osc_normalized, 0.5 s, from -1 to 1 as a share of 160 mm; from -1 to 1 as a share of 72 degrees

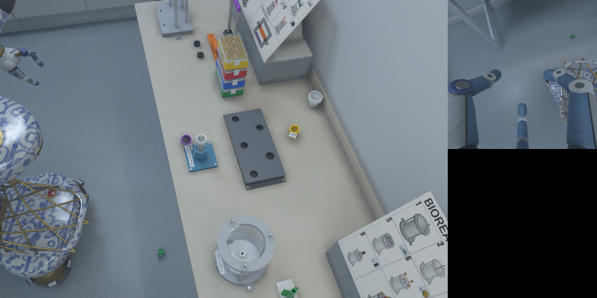R 74 400 770, 48 14 -87, -40 -84 -36, 81, tips 0 -49 147, 42 24 147, -42 24 146. Base. Camera 800 -630 2013, 2 52 -85, 100 6 6

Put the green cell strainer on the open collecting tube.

[0.000, -0.002, -0.324, 0.000, 0.000, 0.000, -0.15, 0.000, 0.000, 0.000, 0.000, 0.000, 0.000, 0.000, 0.000, 0.000, 0.002, 0.000, 0.000]
